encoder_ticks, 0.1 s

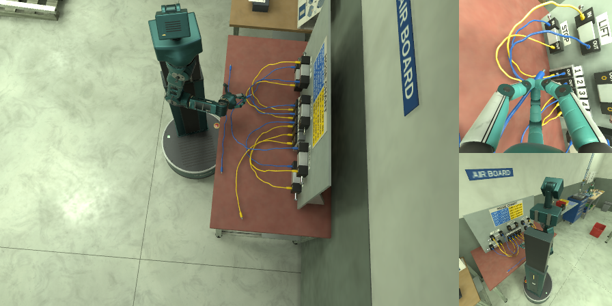R joints -59 -19 114 49 -95 1, 75 323 162, -20 84 -50, 78 44 44, 0, tips 0 -9 154, 5 3 153, -9 5 154. Torso joints 838. Base. Camera 973 -48 2122, -29 10 -95, 25 97 3
1379,1833,3348,2604,963,2063,0,0,-9,154,5,3,153,-9,5,154,838,0,0,2048

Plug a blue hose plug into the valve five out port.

1408,1837,3380,2607,997,2128,0,0,2,149,-3,-1,148,2,-1,148,838,0,0,2048
